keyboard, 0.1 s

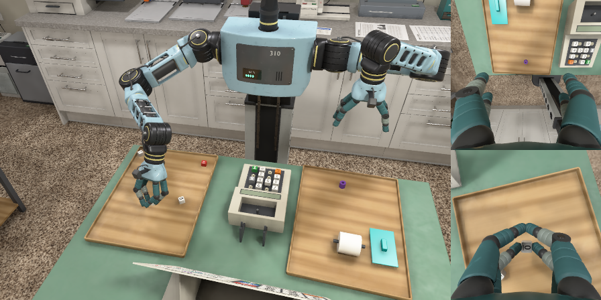R -270 839 730, -20 89 -41, -90 -1 44, 0, tips 19 -6 130, 19 6 130, -19 17 131, -19 -14 131. L 358 609 806, 0 100 0, -97 0 24, 112, tips 19 66 131, 19 -66 131, -19 -66 131, -19 66 131. Base. Camera 909, -2 66 75, 100 4 0

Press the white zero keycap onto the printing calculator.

R> d16 r4 w5 q4
